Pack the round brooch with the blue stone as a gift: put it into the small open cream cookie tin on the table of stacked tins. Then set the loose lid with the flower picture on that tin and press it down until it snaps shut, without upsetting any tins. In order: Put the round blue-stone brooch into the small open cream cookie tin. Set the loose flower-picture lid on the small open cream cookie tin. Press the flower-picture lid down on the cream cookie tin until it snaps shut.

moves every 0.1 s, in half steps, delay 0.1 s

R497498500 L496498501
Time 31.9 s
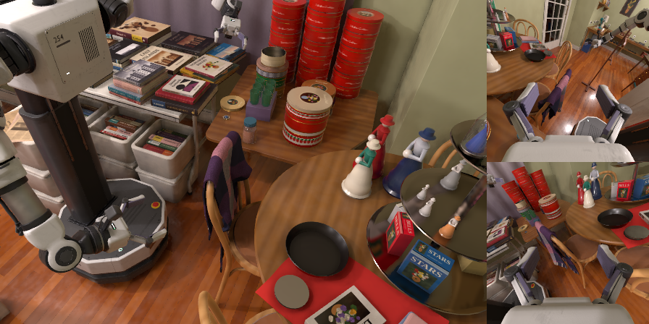C543 R454663377571524566562525425096e380587374 L495627556504524403404475490096e432578645

L496504504503502497500
L494514508509504495496
L491528514514508492500
L491542520520512489500
L489550524526514487497
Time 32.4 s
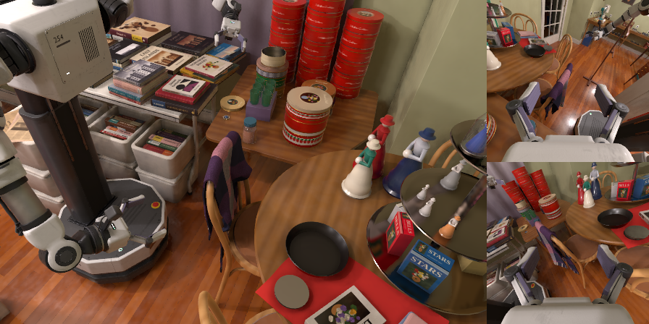C543 R454663377571524566561525425096e380587374 L495633558500533406402481493092e433577644

L488556525530516485494
L489558527533516485500
L489558527533516485500
L489558527533516485500
L489558527533516485495
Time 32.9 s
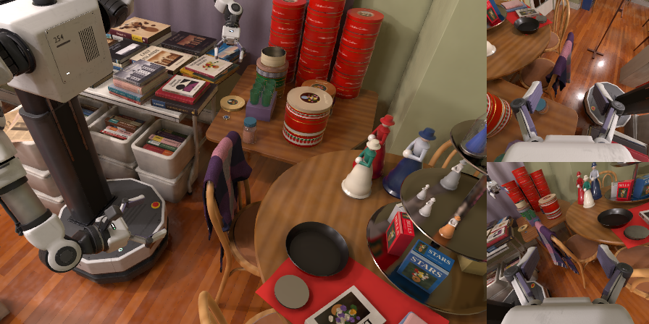C543 R454663377571524566561525425096e380587374 L493647564494555417400493503086e436575641

L491556528532516487500
L492556527532518487497
L494558528532518487500
L492558527532520487497
L494560528530522488500
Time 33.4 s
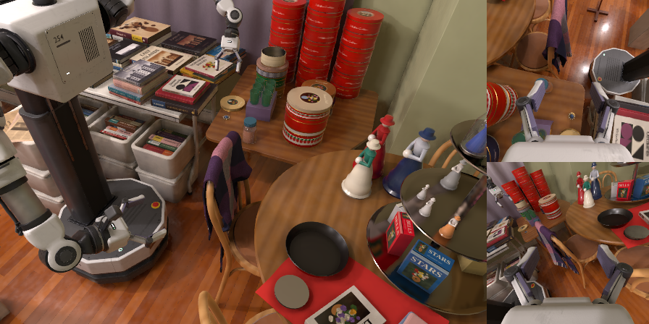C543 R454663377571524566561525425096e380587374 L492663571490577437402503518075e441573636

L495562530527524488496
L498572527522524485500
L502584520515524481497
L507590510506518475500
L508588500500508467500
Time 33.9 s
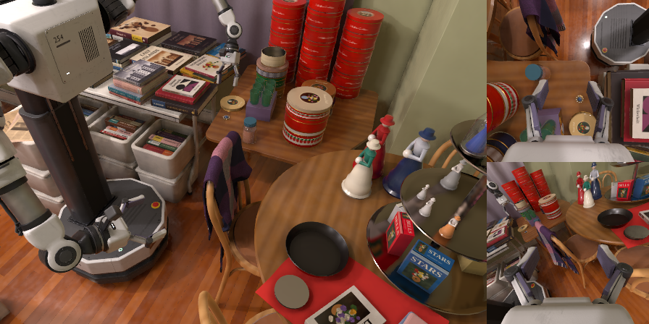C543 R454663377571524566561525425096e380587374 L492683577490588454409511540067e450573626

L506578500501500463500
L504566504505496462497
L498554513514498465500
L494542520521500469500
L491532520525502471500
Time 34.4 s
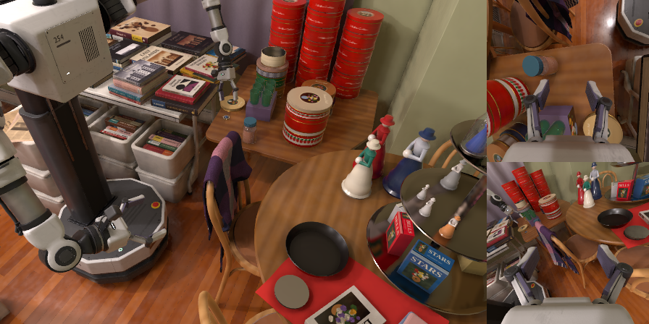C543 R454663377571524566561525425096e380587374 L493702579516590460417534544064e456582624

L490524521529504475497
L487518526533504483500
L484514532537502490500
L482512533537502495500
L482510533538504500496
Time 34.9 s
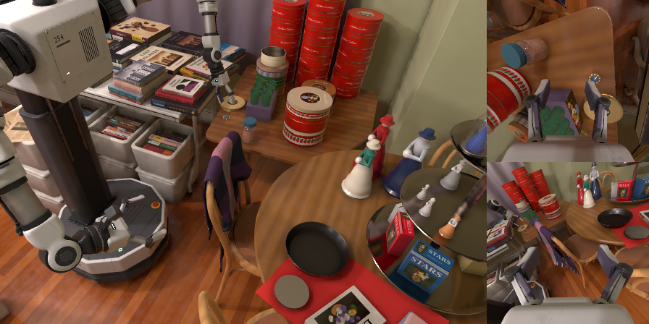C543 R454663377571524566561525425096e380587374 L490708585530594485424533556061e458584620

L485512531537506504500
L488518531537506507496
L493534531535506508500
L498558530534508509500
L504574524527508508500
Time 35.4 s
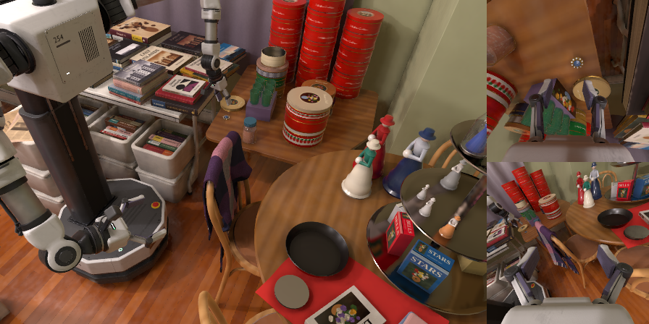C543 R454663377571524566561525425096e380587374 L487717595525595517428507569053e468588602

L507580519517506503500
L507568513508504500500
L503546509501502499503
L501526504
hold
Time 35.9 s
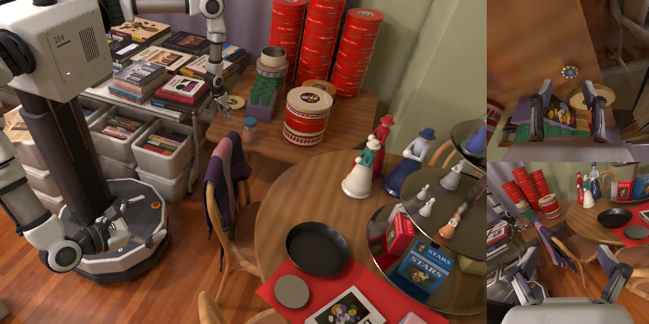C543 R454663377571524566561525425096e380587374 L489732598524594524430500572056e473603590

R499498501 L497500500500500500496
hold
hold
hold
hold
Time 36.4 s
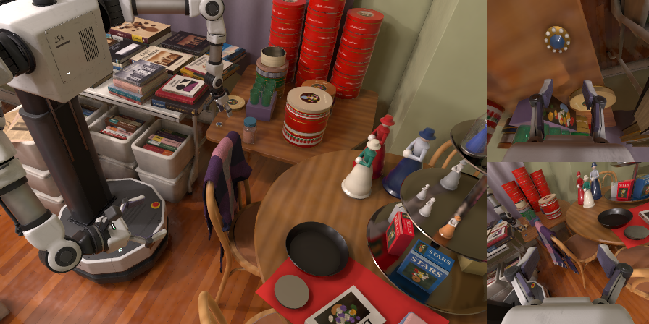C543 R454663377571524566561525425096e380587374 L489732598524594524430500572052e473603590

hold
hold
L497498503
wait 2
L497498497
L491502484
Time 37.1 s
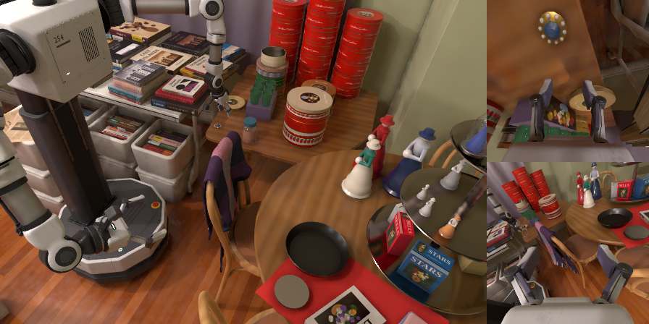C543 R454663377571524566561525425096e380587374 L489732598524594524430500572052e473603590

L481504466
L470508445
L465512434
L468520442
L477528461
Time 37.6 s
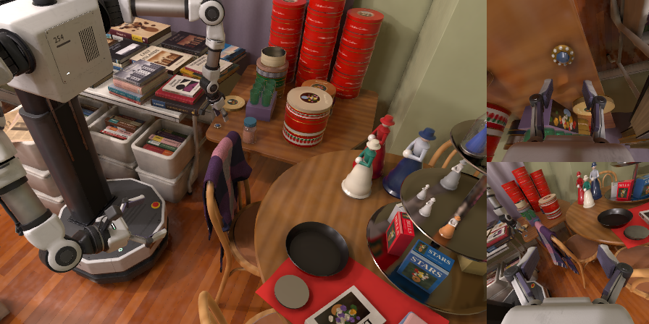C543 R454663377571524566561525425096e380587374 L483735586525594524430500572052e475606574

L488532481
L496528496
L499516501
hold
hold
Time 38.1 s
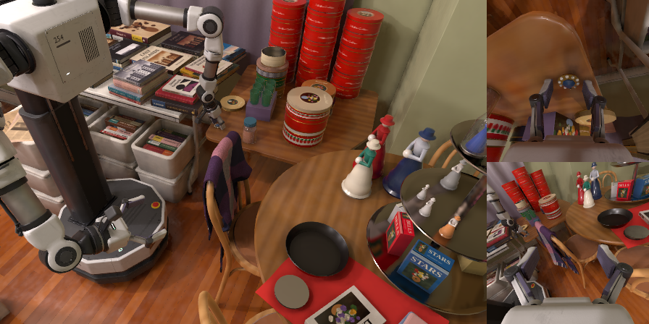C543 R454663377571524566561525425096e380587374 L481741582525594524430500572052e475611569

L499502501500500500490
L499502501500500500490
L499502501500500500490
L500504503500500500490
L500504503500500500490
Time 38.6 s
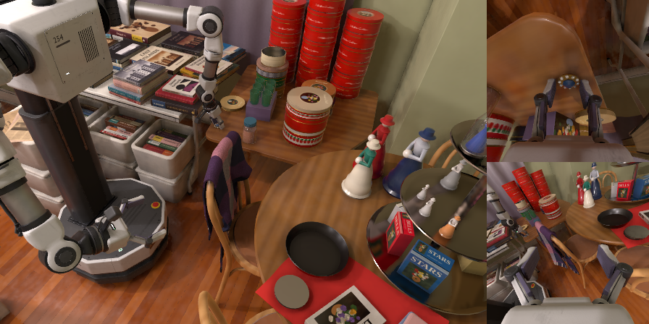C543 R454663377571524566561525425096e380587374 L481740582525594524430500572042e475611569

L500506503500500500490
L501506504500500500490
L501506504500500500490
L500506506500500500490
hold
hold
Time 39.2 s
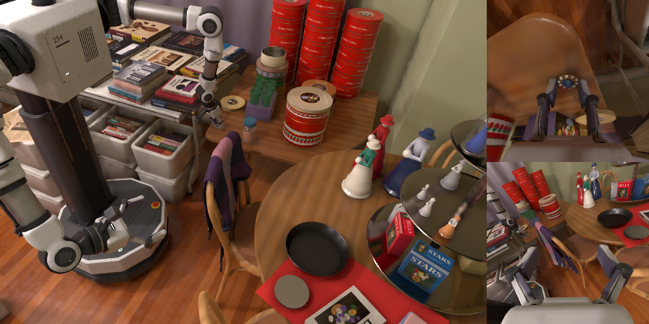C543 R454663377571524566561525425096e380587374 L481740582525594524430500572036e475611569

L500488506
L501466507
L508440514500502500500
L515424527501504499500
L527424549503508497500
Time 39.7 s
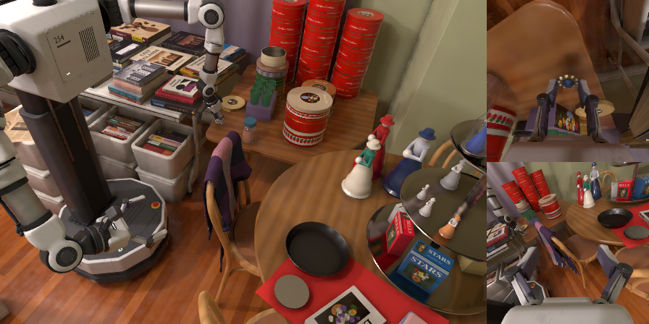C543 R454663377571524566562525425096e380587374 L483729585525594524431500573036e475600578

R497498503 L541434566504510496500
L550442579504512496500
L551446584506512495500
L550446585506512492500
L549446583506512489500
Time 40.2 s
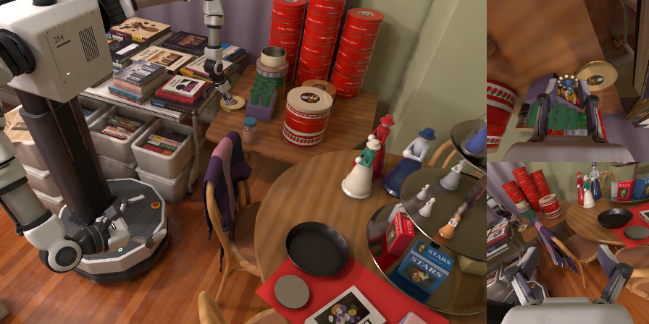C543 R454663377571524566562525425096e380587374 L494715602531592524439500579036e468589602

L549446583508514485500
L550446582506514480500
L557452581504514475500
L566458578502514470500
L574462570500516467500
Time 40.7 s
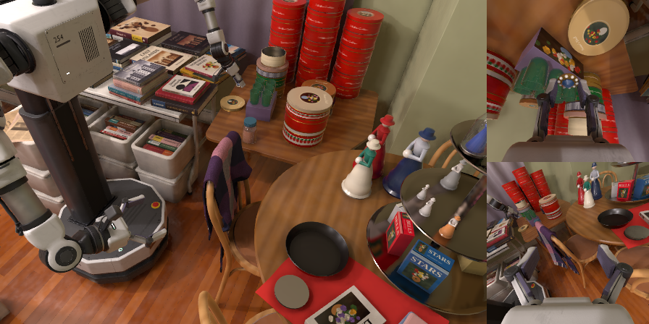C543 R454663378571524566562525425096e380587374 L508702623548585522450506586036e450587632

L577464562495520469500
L572470559491526476500
L558480558489528486500
L541480555487524498500
L527476546484520507500
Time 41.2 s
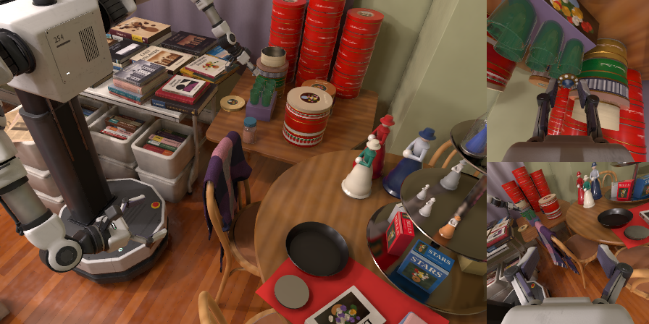C543 R454663378571524566561525425096e380587374 L526696639566575505471520593036e441594642

L517468533486514511500
L509464527491510511500e501496499
L505464523495508513500
L505454523498508516500
L509432521504510518500
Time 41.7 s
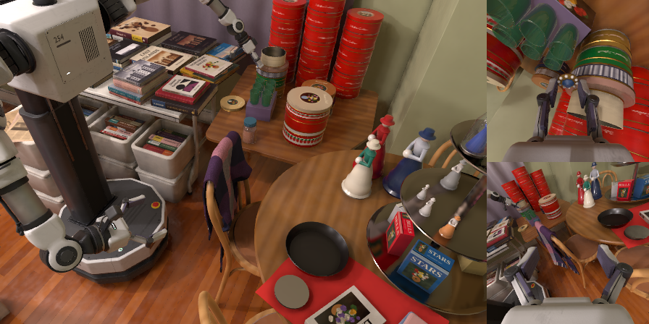C543 R454663378571524566561525425096e380587374 L530689648558581490479527594036e440594644

L513426534515506516500
L517430556524496508500
L518446568528490498500
L514466570530490494500
L510482557526492492500
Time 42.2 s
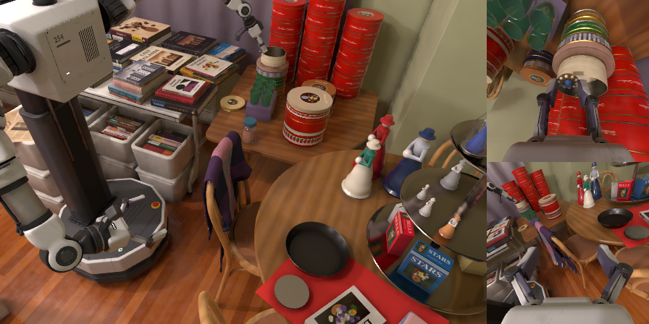C543 R454663378571524566561525425096e380587374 L535674661551586504476510597036e440589643

L506490538517494492500
L504492518510496493500
hold
hold
hold
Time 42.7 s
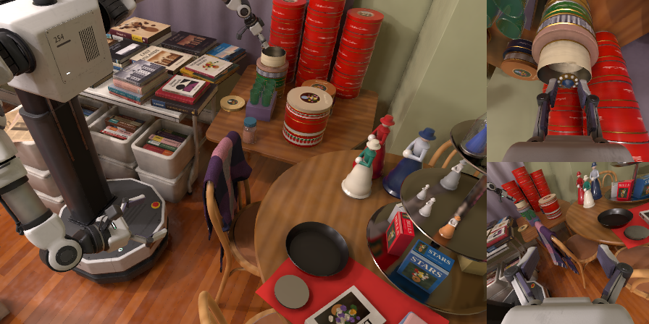C543 R454663378571524566561525425096e380587374 L536672669554583515473500596036e440589642

hold
hold
L499500499
L501504499500502500500
L506510500
L510514499501500501500
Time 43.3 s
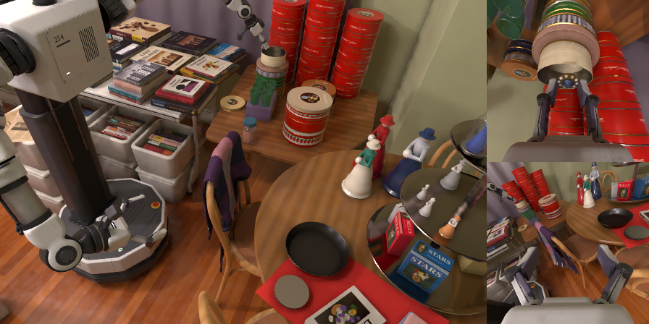C543 R454663378571524566561525425096e380587374 L538674669554583515474500596036e443589640

L513518499
L516518499
L517520500
L517522500
L518524502501498501500
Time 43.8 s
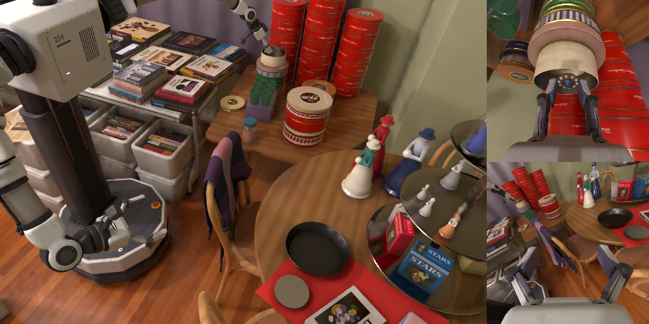C543 R454663378571524566561525425096e380587374 L542679669553583515473500596036e450593633

L520526501
L521528499
L517526500
L513526502500500497500
L507524502
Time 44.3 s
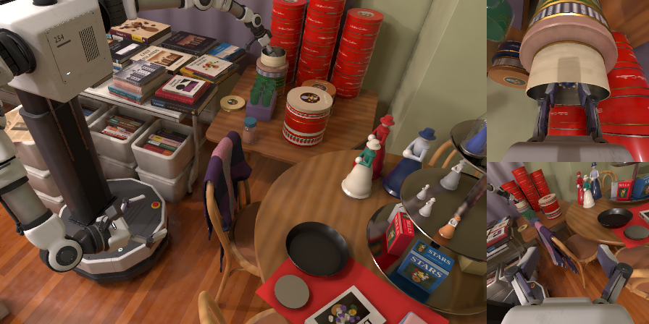C543 R454663378571524566561525425096e380587374 L548687670552584516473499596036e458606624

L503520500499502499500
L500512500499502499514
L499506499
hold
hold
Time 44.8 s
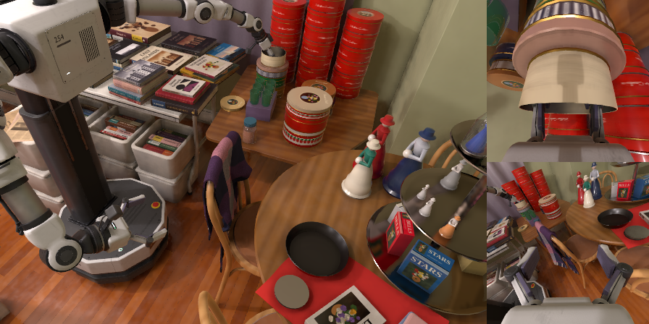C543 R454663378571524566561525425096e380587374 L549692670553583515474500596050e459618621

hold
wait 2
L492486500
L487476498501498501503
L482462495
L478452494500500500496
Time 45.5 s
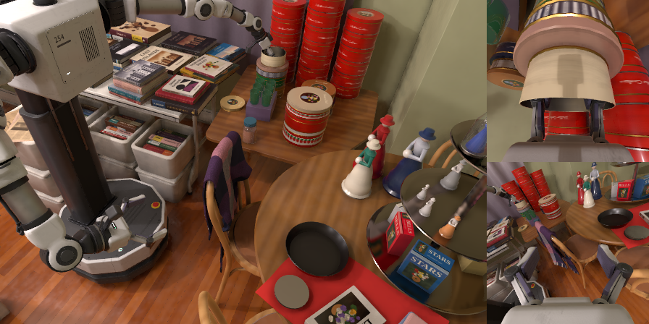C543 R454663378571524566561525425096e380587374 L549690671553583515473500596051e459613622

L476446492
L476444492497502500496
L478448491493502493500
L481456488488502484500
L493466484487500474500
